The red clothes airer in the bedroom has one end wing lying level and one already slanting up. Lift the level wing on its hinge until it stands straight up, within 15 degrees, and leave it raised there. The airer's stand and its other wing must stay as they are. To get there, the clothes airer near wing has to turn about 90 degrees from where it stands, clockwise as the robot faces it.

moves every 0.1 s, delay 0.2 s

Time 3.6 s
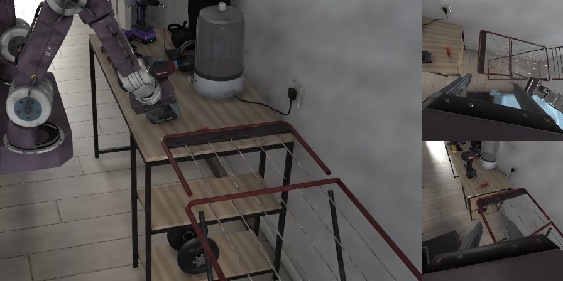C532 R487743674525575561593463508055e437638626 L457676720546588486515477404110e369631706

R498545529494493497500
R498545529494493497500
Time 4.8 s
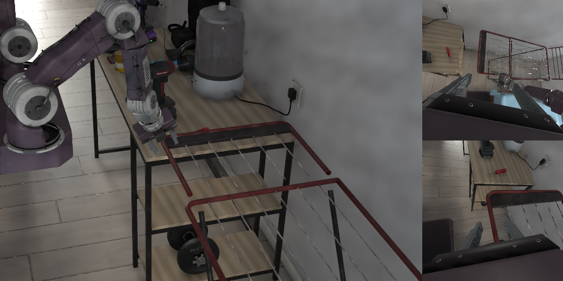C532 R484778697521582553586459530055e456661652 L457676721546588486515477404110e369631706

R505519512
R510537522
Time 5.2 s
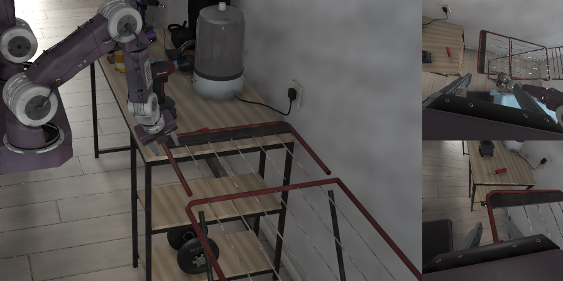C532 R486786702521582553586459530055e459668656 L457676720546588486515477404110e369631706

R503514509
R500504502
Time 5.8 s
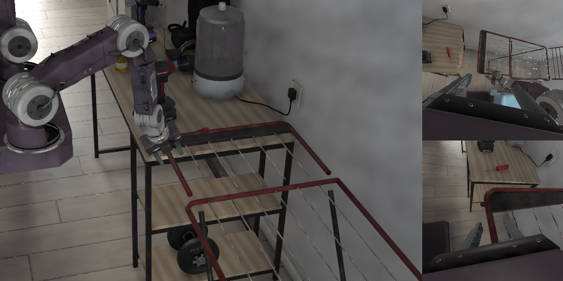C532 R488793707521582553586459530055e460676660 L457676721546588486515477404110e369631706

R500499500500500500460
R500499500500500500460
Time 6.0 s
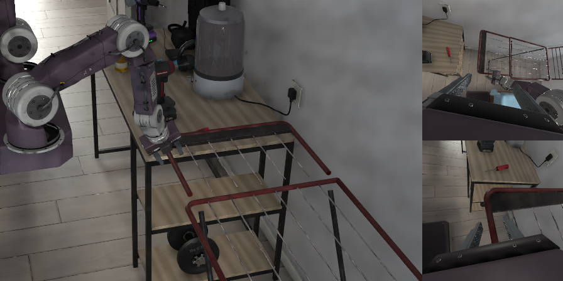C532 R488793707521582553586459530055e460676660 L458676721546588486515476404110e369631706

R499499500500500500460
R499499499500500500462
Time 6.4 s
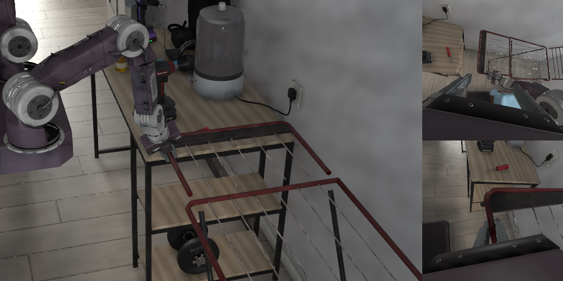C532 R488793707521582553586459530016e460676661 L458676721546588486515476404110e369631706

R500497499501500500500
R500488500504501500500
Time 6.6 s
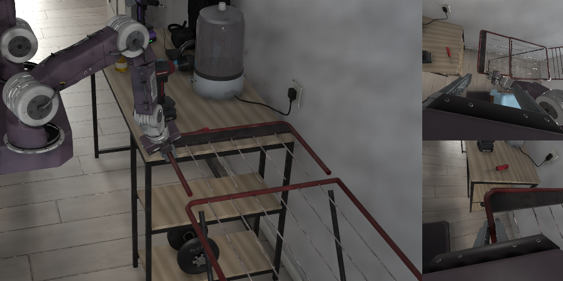C532 R488793707521582553586459529016e460676661 L458676721546588486515476404110e369631706

R500475500509501500500
R502462498515503500500
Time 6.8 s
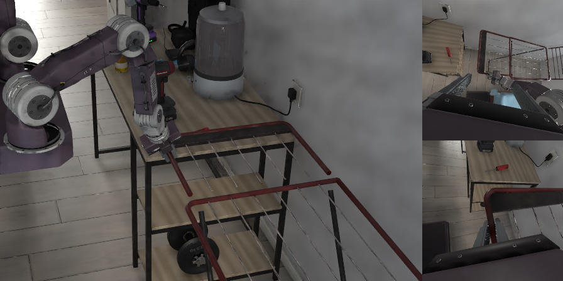C532 R488791707520580557587459527016e461675660 L458676721546588486515476404110e369631706

R503453495518504500500
R504450491519505500500
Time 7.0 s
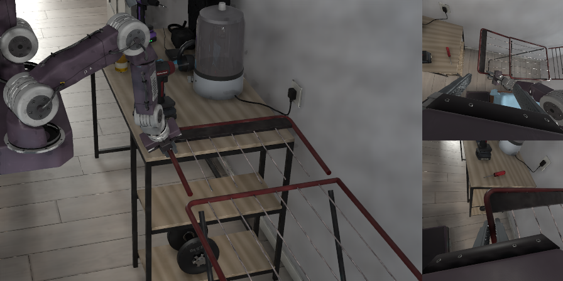C532 R488785707520575563587457523016e462672656 L458676721546588486515476404110e369631706

R506450487519506500500
R507452483519507501500
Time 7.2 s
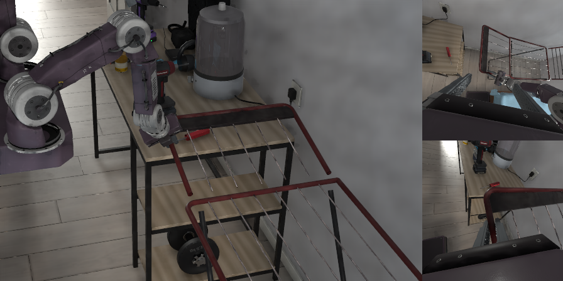C532 R489775706521566572588455514016e463668650 L458676721546588485515476404110e369631705

R508454480519507502500
R510457476519507502500
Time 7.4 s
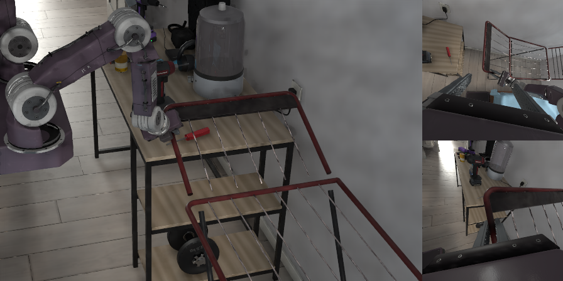C532 R490765702524555580589455505016e464665644 L458676721546588485515476404110e369631705

R511459473518508503500
R512462469518509504500
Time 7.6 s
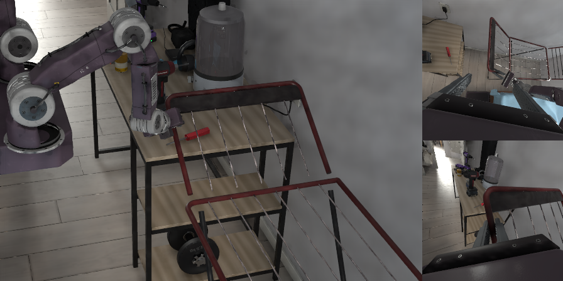C532 R492757698525544586590457496016e465664637 L458676721546588485515476404110e369631706

R512465466518509505500
R513469464518509505500 L499499499
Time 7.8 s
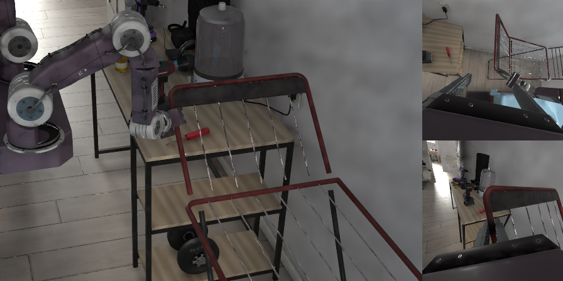C532 R495747691529531591591462484016e466663629 L458676721546588485515476404110e369631706

R514472462518509506500
R515476460518509507500
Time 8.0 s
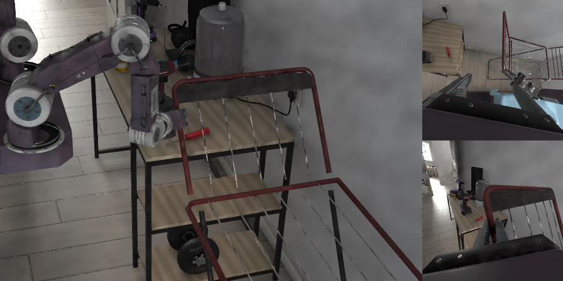C532 R497741683532520592592469475016e468664622 L457676721546588485515476404110e369631706

R515480458518509508500
R516485457517509509500
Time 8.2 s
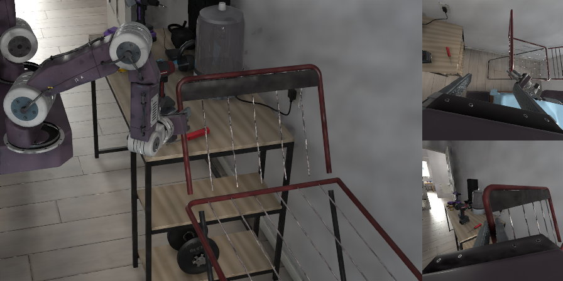C532 R500736675536510593592477467016e469666614 L457676721546588485515476404110e369631706

R515489458516509510500
R514494464514507509500
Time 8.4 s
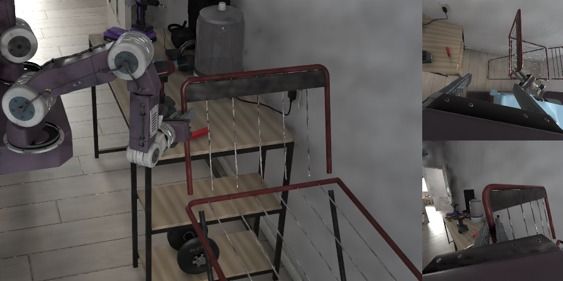C532 R503733667540500592591487460016e469669607 L457676721546588485515476404110e369631706

R511497473511505508500
R507500484
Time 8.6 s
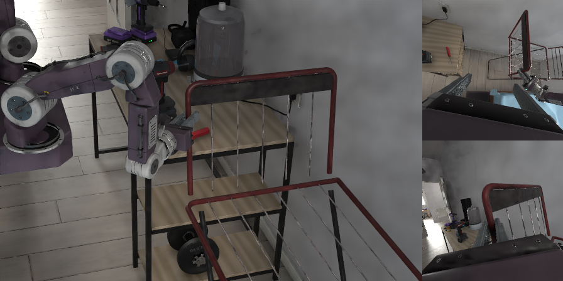C532 R505732661543495590590494457016e470672602 L457676720546588486515476404110e369631706

R504501494501503503500
hold
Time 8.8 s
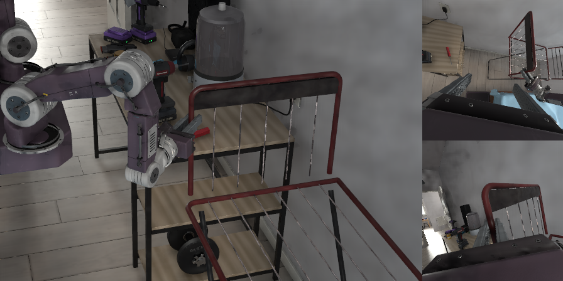C532 R507731657544492589590498456016e470674599 L457676720546588486515476404110e369631706

hold
R502501500500501502500
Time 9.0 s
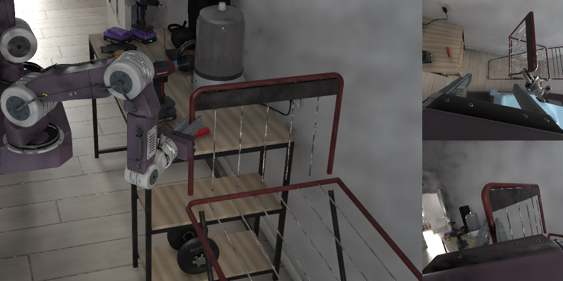C532 R507731657545492589589499454015e469673599 L457676720546588486515477404110e369631706

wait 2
R501502500500501502540
R501502499500501502540
R500501498500500502537
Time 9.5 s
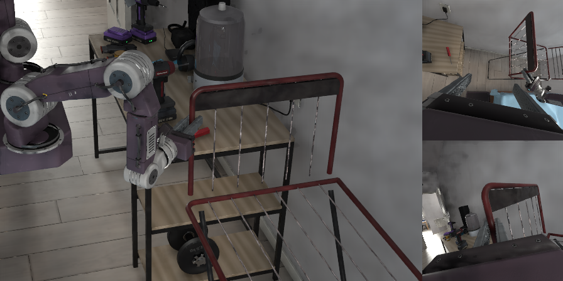C532 R507731657545492589589499454015e469674599 L457676720546588486515477404110e369631706

R498500497500500501500
R493500491
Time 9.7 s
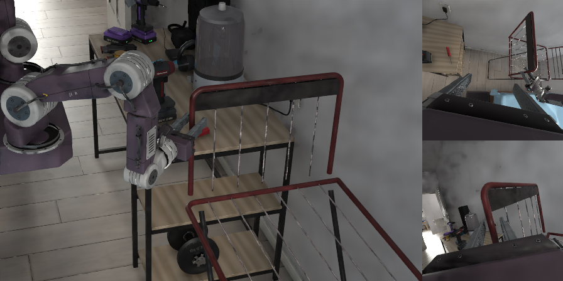C532 R507732657546493589589500454055e469673598 L458676720546588486515477404110e369631706

R488500482
R481501469
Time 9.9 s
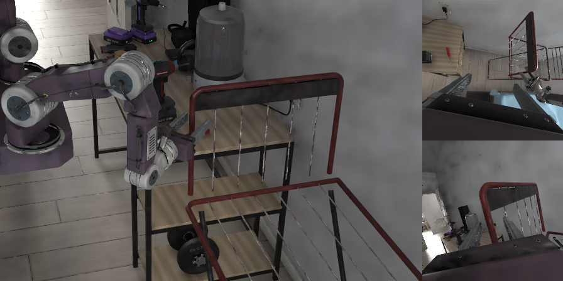C532 R507732656546493589589500454060e469673597 L458676720546588486515477404110e369631706

R476503459
R475503456
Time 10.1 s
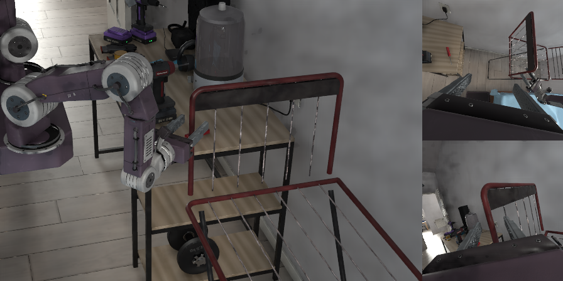C532 R503732649546493588589500454060e466674591 L458676721546588486515476404110e369631706

R477503461
R485502477
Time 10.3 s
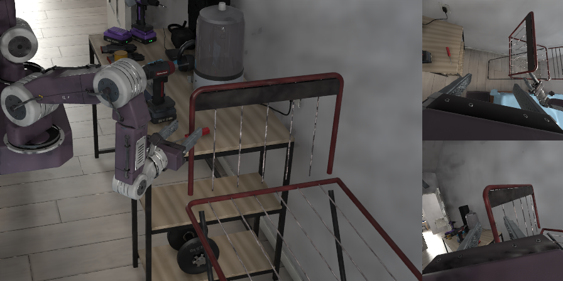C532 R498733639547493588588500453060e461674582 L457676720546588486515476404110e369631706

R494500493
hold
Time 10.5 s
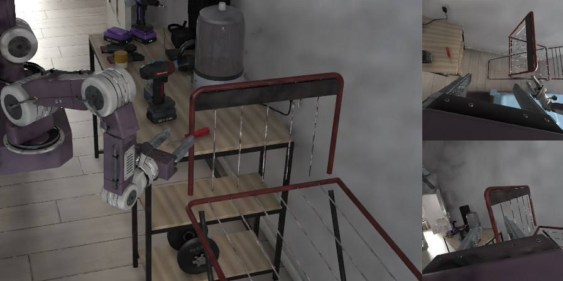C532 R495734633547493588588501453060e458675577 L457676720546588486515477404110e369631706

hold
hold
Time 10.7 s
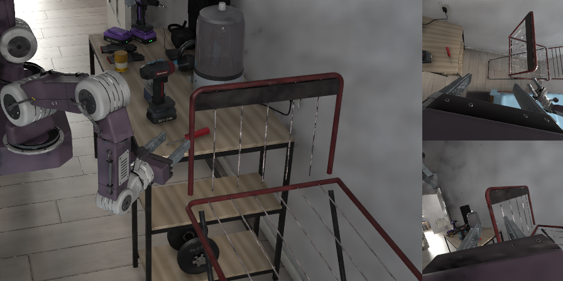C532 R494734633546493588589501454060e458675577 L457676720546588486515477404110e369631706

hold
hold
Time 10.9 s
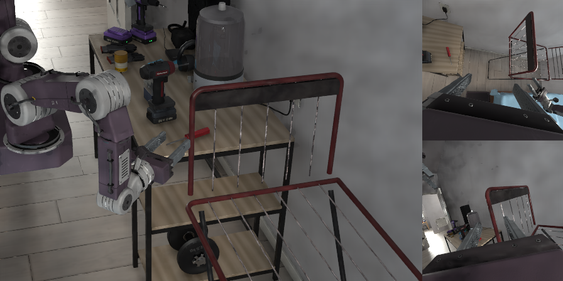C532 R495734633546493588589500454060e458675577 L458676720546588486515477404110e369631706

R499499500
hold
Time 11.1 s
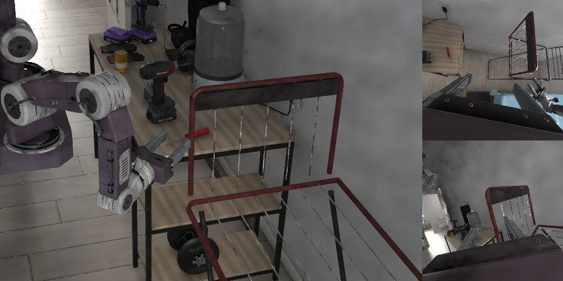C532 R495734633546493588589500454060e458675577 L457676720546588486515477404110e369631706

R499499501
hold
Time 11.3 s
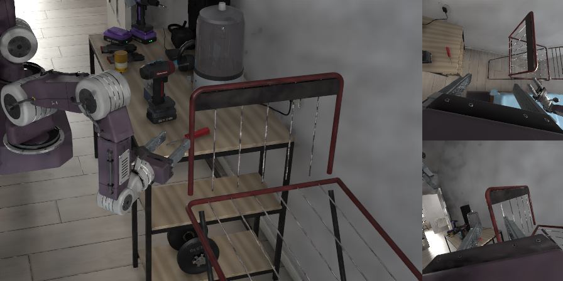C532 R495733633546493588589500454060e458675577 L457676720546588486515477404110e369631706

hold
hold
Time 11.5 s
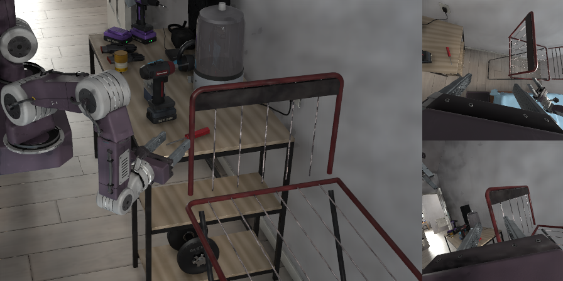C532 R495733633546493588589500454060e458675577 L457676720546588486515477404110e369631706

hold
hold
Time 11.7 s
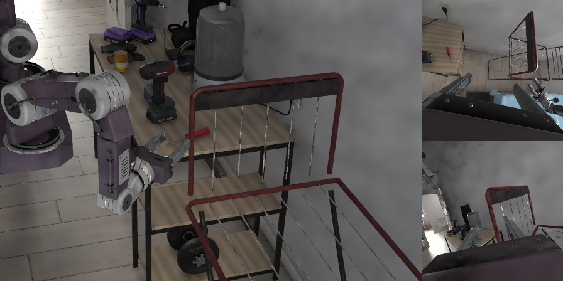C532 R494733633546493588589500454060e458675577 L457676720546588486515477404110e369631706

hold
hold
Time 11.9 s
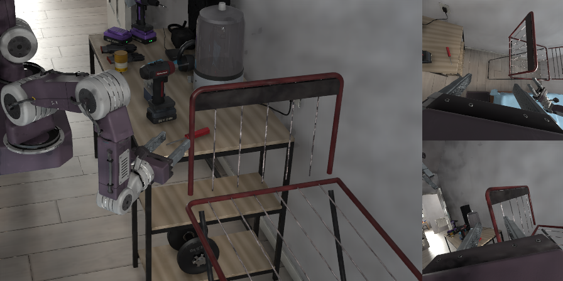C532 R494733633546493588589500454060e458675577 L457676720546588486515477404110e369631706

done
